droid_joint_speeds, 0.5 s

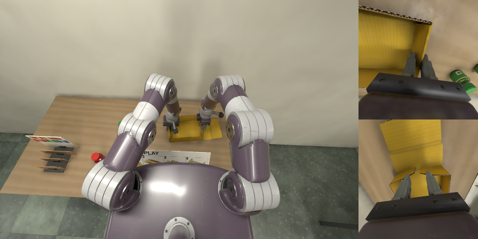R joints -8 56 33 72 -1 19 -87, 472 -136 71, 1 -1 -100, -99 -10 -1, 40. L joints -21 82 -12 95 -25 20 50, 451 77 49, -1 16 -99, -10 98 16, 19. Torso joints 858. Base. Camera 10 2 918, 51 1 -86, 3 -100 0

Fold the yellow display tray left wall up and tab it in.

[0.00, 0.00, 0.00, 0.00, 0.00, 0.00, 0.00, 0.56, -0.01, 0.01, 0.00, -0.02, -0.05, 0.03, 0.06, 0.86, 0.000, 0.000, 0.000, 0.000]
